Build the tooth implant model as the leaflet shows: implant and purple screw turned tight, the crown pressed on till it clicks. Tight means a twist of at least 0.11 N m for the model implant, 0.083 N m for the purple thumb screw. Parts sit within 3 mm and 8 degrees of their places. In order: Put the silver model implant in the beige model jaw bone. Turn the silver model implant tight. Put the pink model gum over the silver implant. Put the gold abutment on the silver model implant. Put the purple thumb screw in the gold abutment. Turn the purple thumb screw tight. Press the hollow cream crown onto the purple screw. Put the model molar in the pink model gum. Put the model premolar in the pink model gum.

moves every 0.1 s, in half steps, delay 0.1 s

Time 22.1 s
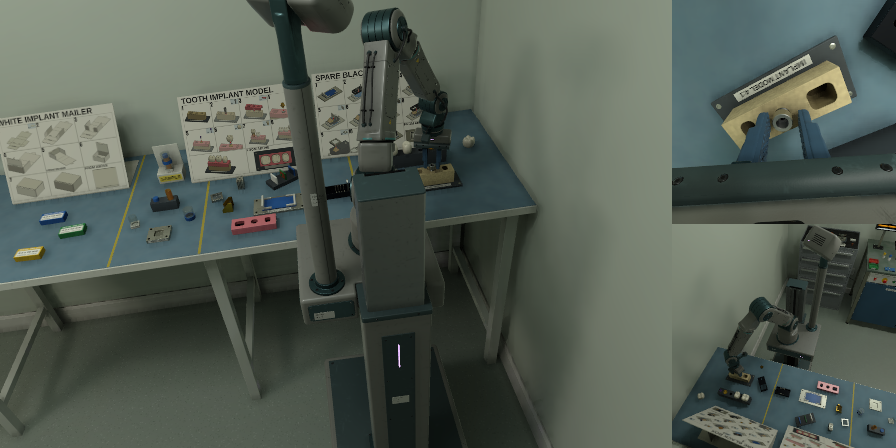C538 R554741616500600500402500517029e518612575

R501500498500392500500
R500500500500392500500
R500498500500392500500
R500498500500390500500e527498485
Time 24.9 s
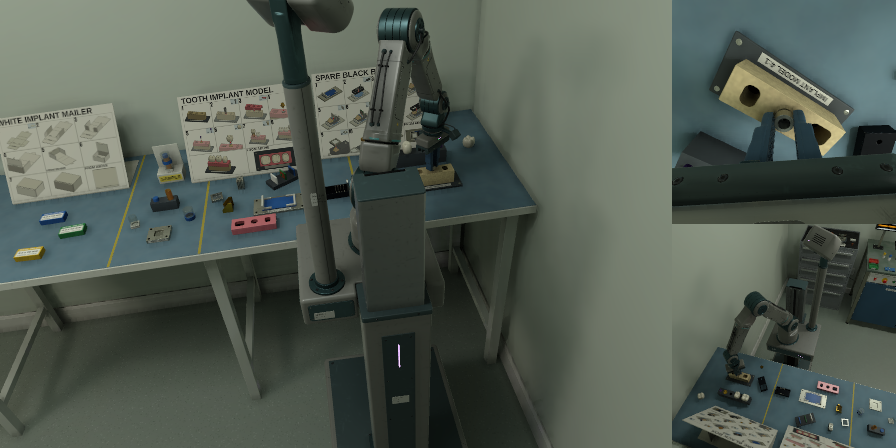C538 R554741615500600500422500438019e526611571

R500500500500608500500
R500500500500608500500
R500500500500608500500e461508520
R500500500500608500500
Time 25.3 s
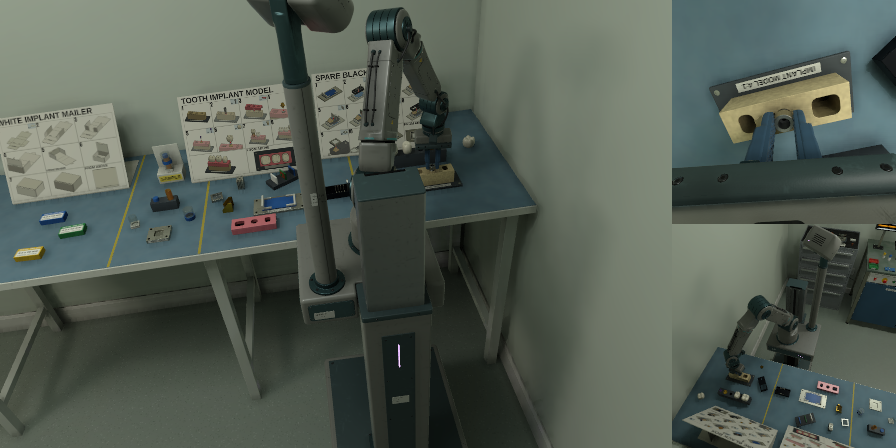C538 R554741615500600500401500515019e519611574

R500500500500610500500
R500500500500610500500
R500500500500608500500
R500500500500608500500
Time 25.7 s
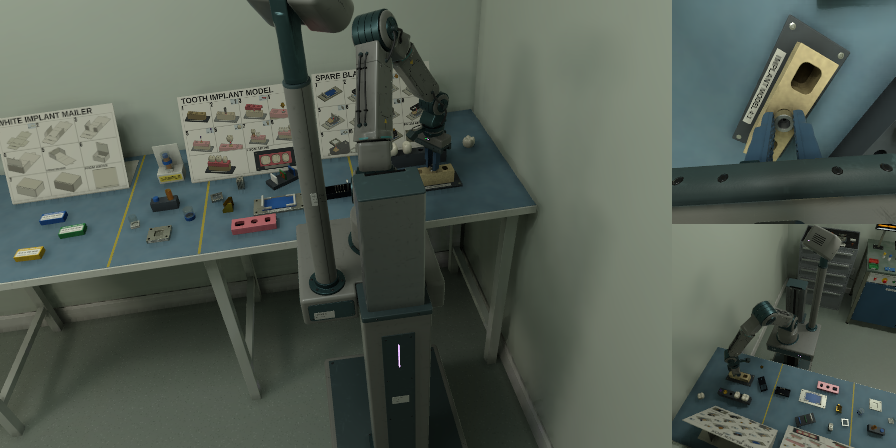C538 R554741615500600500445500583019e511614579

R500500500502608501500
R500500500502608501500e460520522
R500500500499610502500
R500500500499610502500
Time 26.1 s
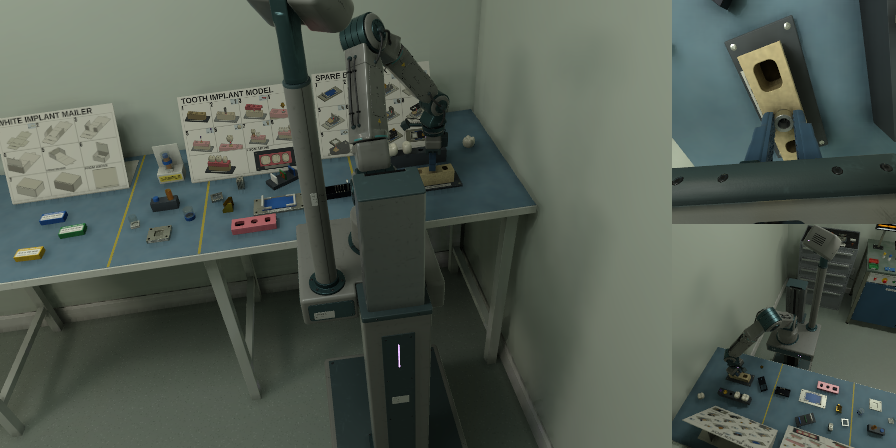C538 R555741615500600500523500597019e503617583

R500500500500608500500
R500500500500608500500
R500500500499608502500
R500500500497608500500
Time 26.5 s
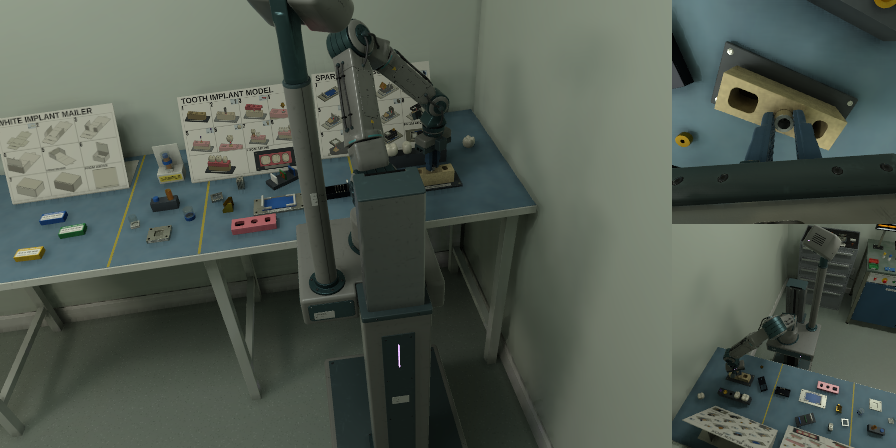C538 R555741615500600501587500549019e495623587

R500500500497610500500
R500500500500610500500e463538522
R500500500500608500500
R500500500499608502500
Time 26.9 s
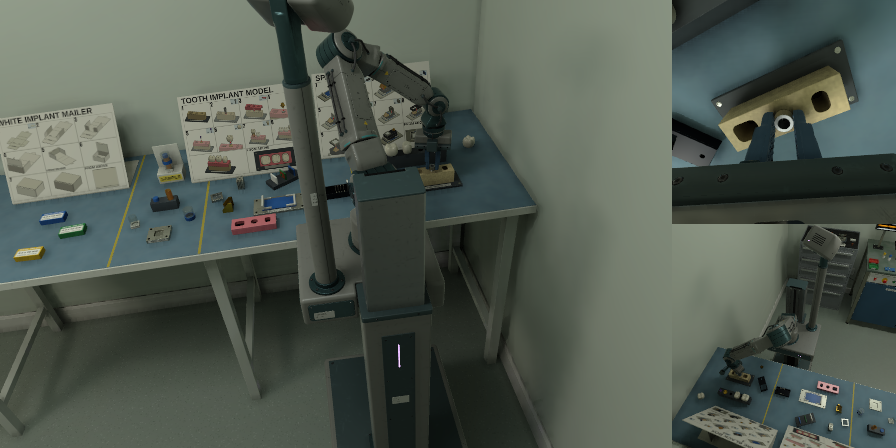C538 R555741615500600500595500468019e487630592

R500500500499602502500
R500500500500564500500
R500500500500522500500
hold
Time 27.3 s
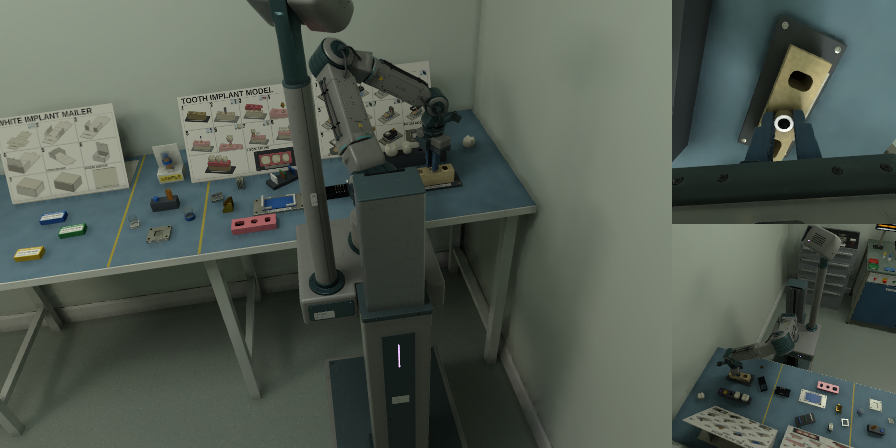C538 R555742615500600500554500416019e482636595

hold
R500500500500500500514
R500500500500500500510
hold
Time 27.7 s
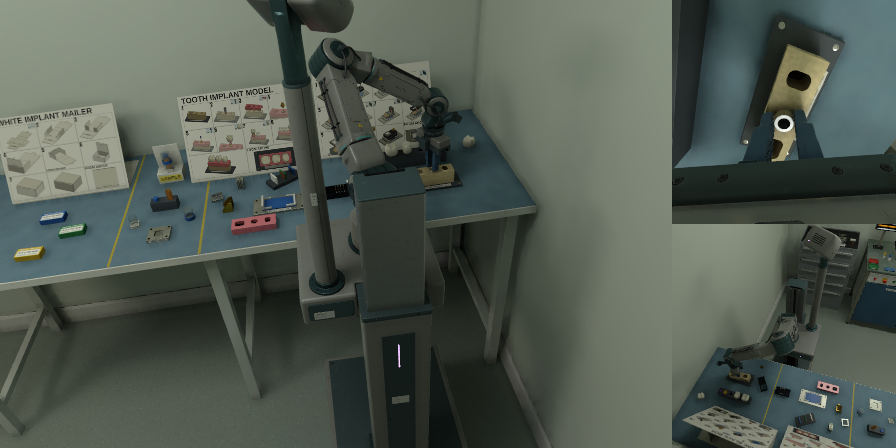C538 R555742615500600500552500415032e482636595

hold
R500500500500474500500
R500500500500430500500
R500500500500400500500e523474487
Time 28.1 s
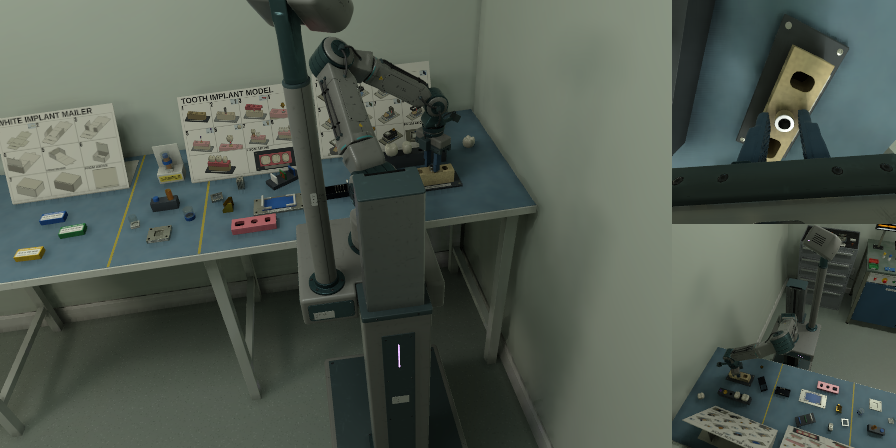C538 R555742615500600500565500424029e482635594

R500500500501392498500
R500500500501390498500
R500498500500390500500
R500498500500390500500
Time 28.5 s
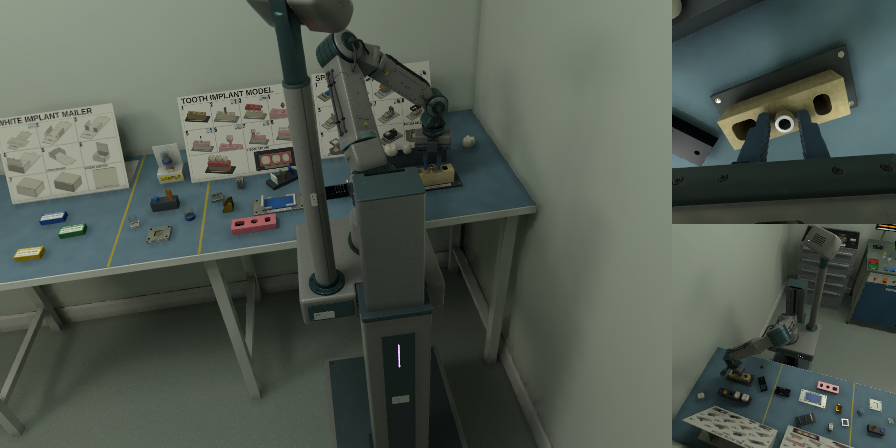C538 R555742615500600500600500495029e488628591

R500500500500390500500e533472480
R500500500500390500500
R500500500502390501500
R500498500502390501500
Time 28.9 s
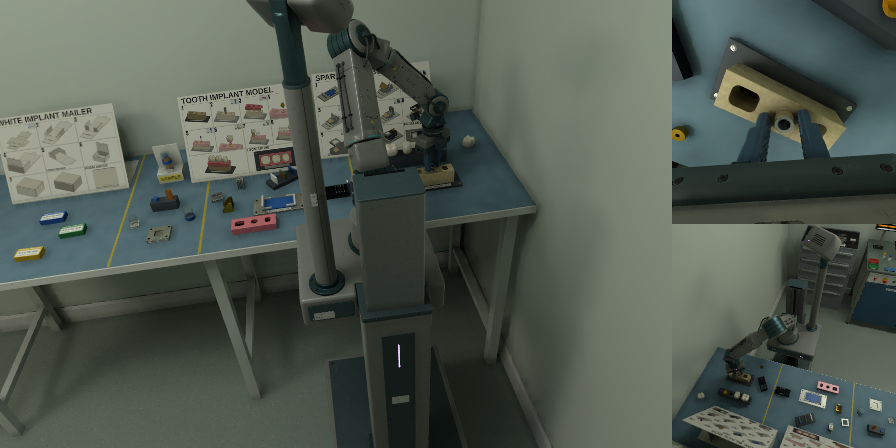C538 R554742616500600500570500571029e496622587

R501498498501390498500
R500500500501390498500e532482482
R500500500500390500500
R500500500500390500500
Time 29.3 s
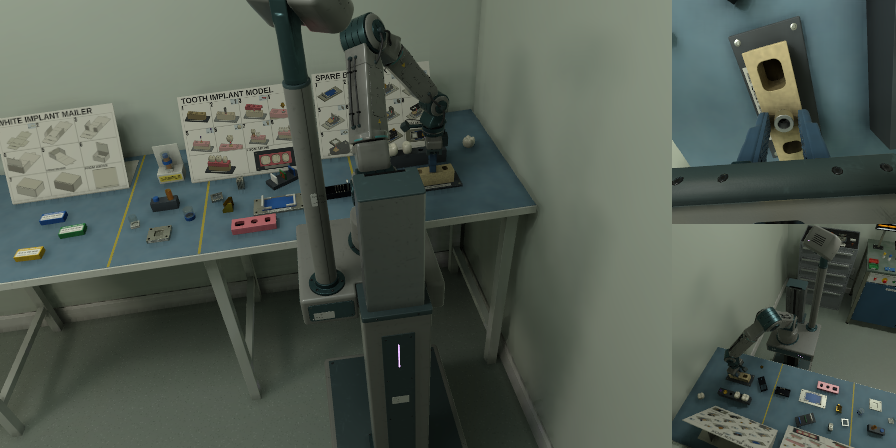C538 R554742615500600500495500600029e504617582

R500500500500390500500
R500500500500390500500
R500500500500390500500
R500498500500390500500
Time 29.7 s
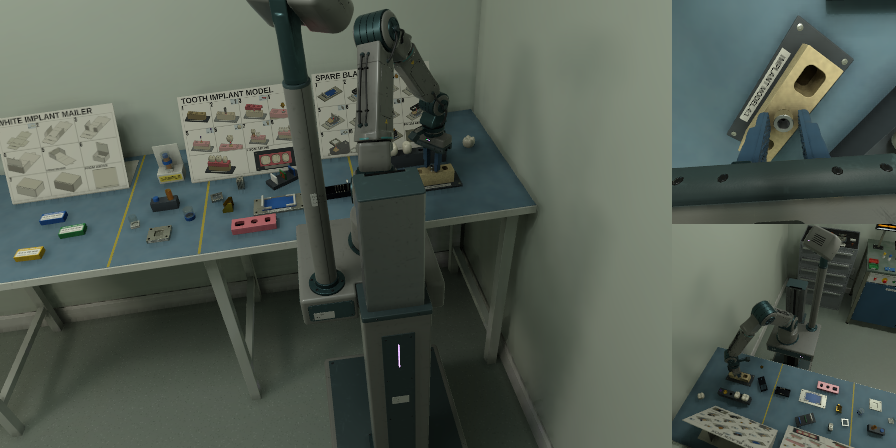C538 R554742616500600500422500563029e513614578

R500498500500390500500
R500500500500390500500
R500500500500390500500
R500500500501390498500
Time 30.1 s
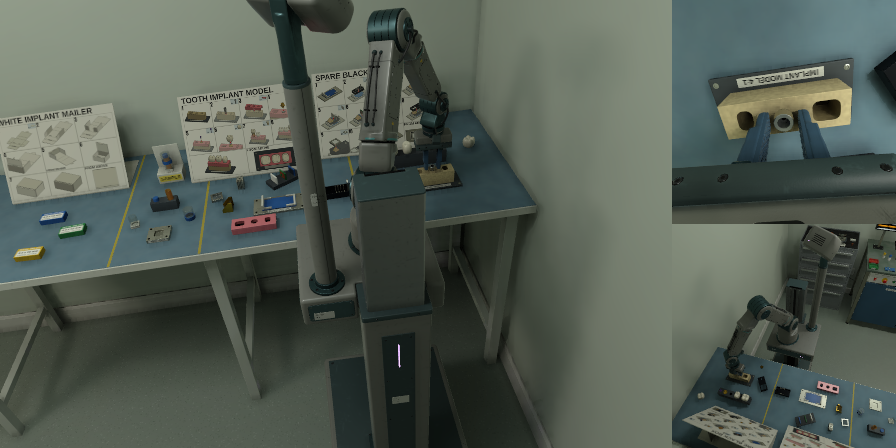C538 R554742616500600500401500484029e521612574

R500500500501390498500
R500500500500390500500e527498488
R500500500500390500500
R500500500500390500500
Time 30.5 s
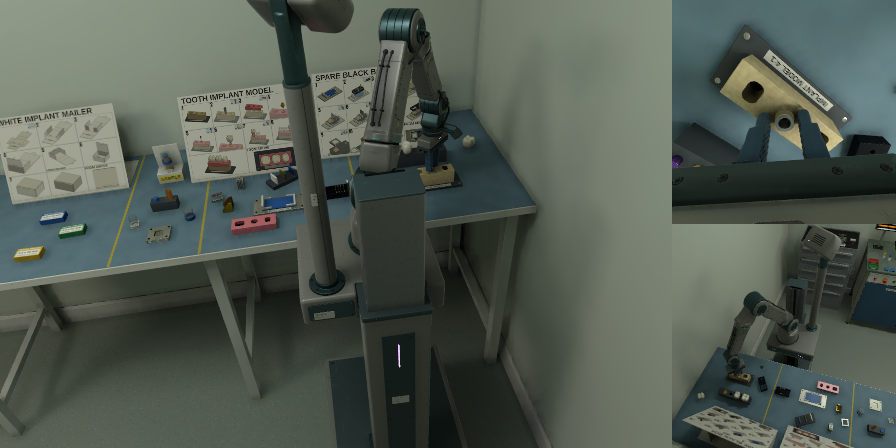C538 R554742616500600500446500416029e527611570

R501500498500392500500
R501500498498392499500
R500500500498390499500
R499500502500414500500
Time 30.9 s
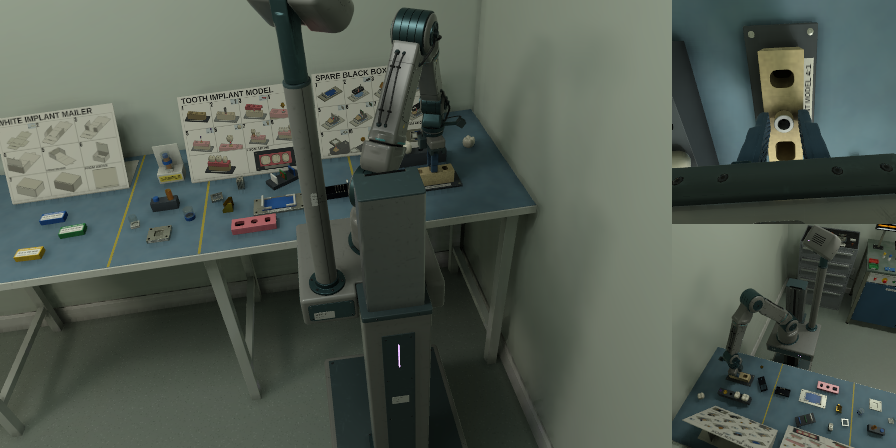C538 R554742616500600500526500403029e534611567

R500500500500460500500
hold
hold
R500500500500500500484
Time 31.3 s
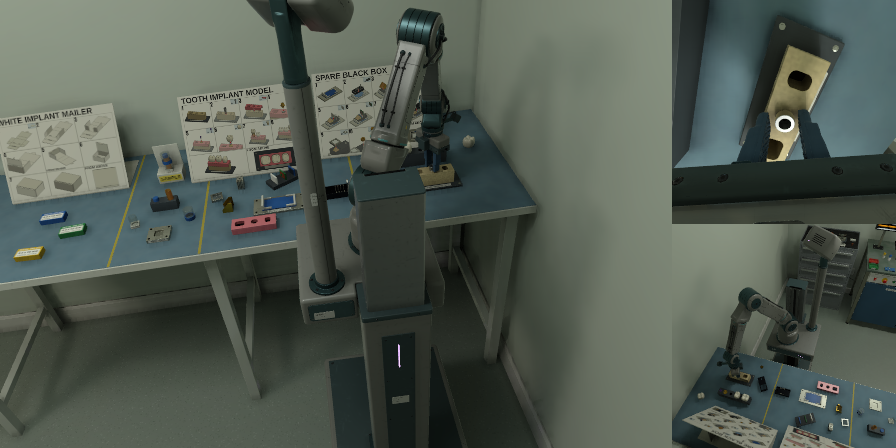C538 R554742616500600500552500415029e538611566

hold
hold
hold
R500500500502502501492
hold
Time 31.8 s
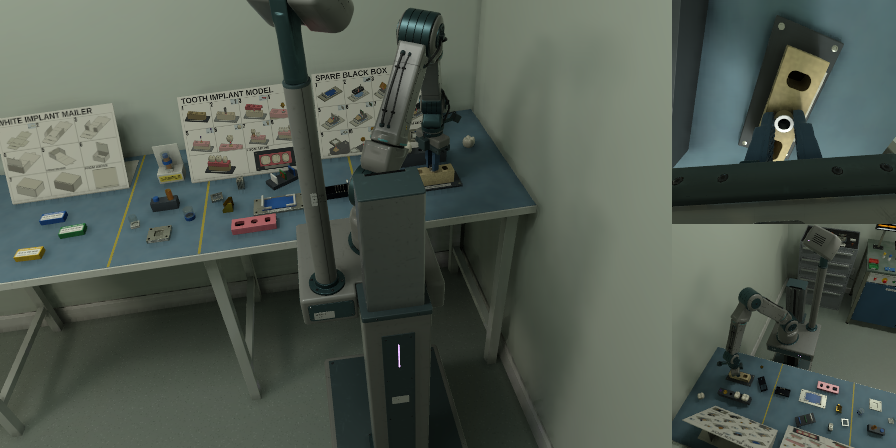C538 R554742616500600500552500415019e538611566

R500500500500500500500
hold
hold
R500500500500546500500
R500500500500592500500
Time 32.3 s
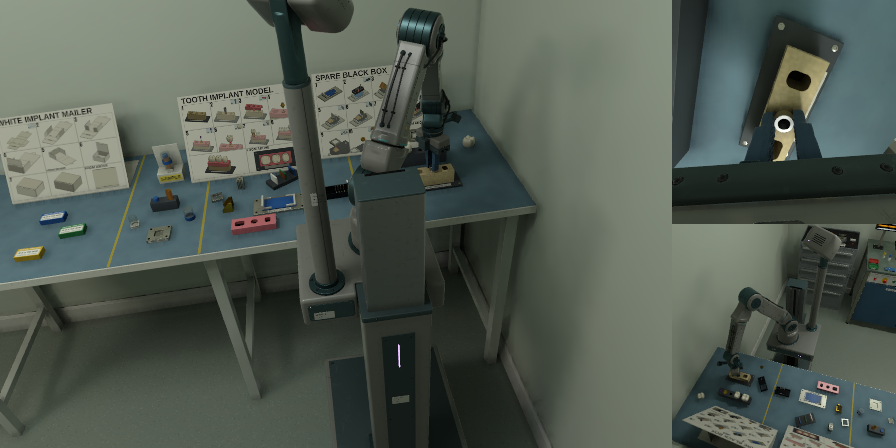C538 R554742616500600500552500415019e538611565

R500500500500608500500
R499500502502608501500
R499500502500608500500
R499500502500608500500e461500518
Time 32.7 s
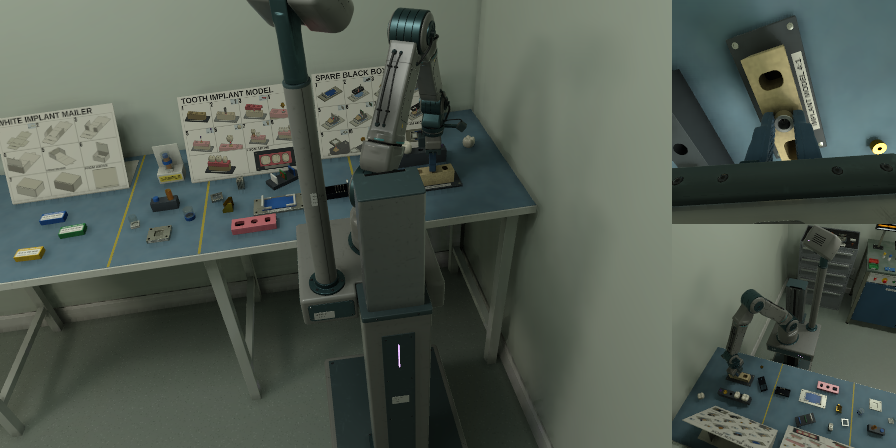C538 R554742616500600500480500402019e532611568

R499500502500610500500
R499500502500610500500
R499500502502608501500
R499500502500608500500
